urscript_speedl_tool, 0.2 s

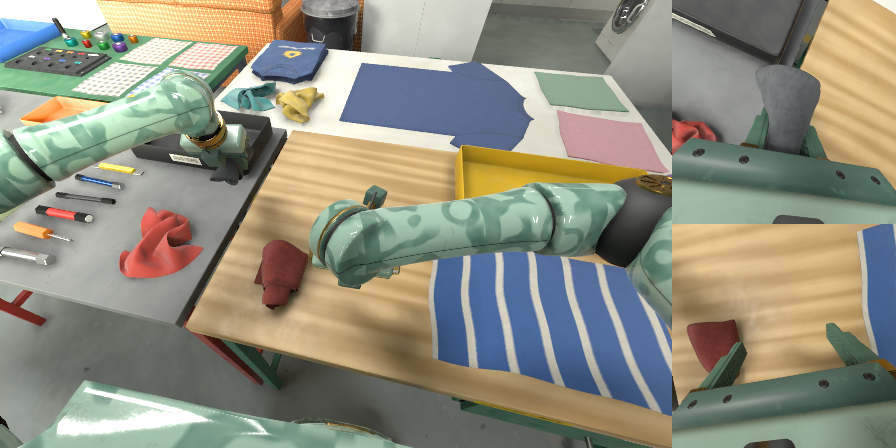R 33 445 259, 7 91 40, 98 0 -17, 108. L -226 421 499, 1 91 41, 100 0 -4, 34. Base. Head 10 52. Camera 1405, 0 79 62, 100 0 0

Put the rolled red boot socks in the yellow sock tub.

speedl(in_tool([-0.006, -0.060, 0.005, 0.00, 0.00, 0.00]), a=5) # right
rq_move(4) # right
speedl(in_tool([0.000, 0.000, 0.000, 0.00, 0.00, 0.00]), a=5) # left
rq_move(178) # left
set_base([0.000, 0.000, 0.00])
set_head([0.00, 0.00])
